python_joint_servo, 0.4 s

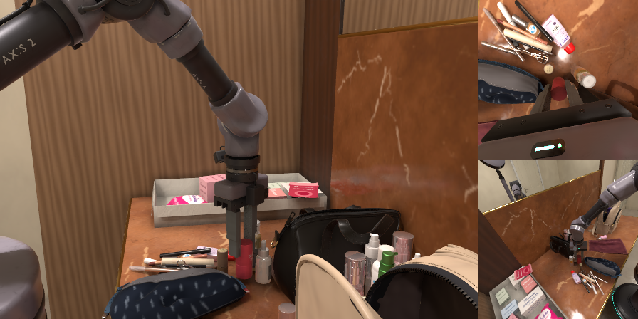R joints -29 48 89 -13 50 69, 487 253 75, 0 1 -100, 81 59 0, 33. Torso joints 120. Camera 325 -524 443, 19 95 -23, 98 -20 0
arm.servo_j([-0.503, 0.840, 1.556, -0.219, 0.865, 1.211])
arm.gripper.move(0.033)
torso.move(0.120)

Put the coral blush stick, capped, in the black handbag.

arm.servo_j([-0.503, 0.802, 1.557, -0.232, 0.909, 1.199])
arm.gripper.move(0.024)
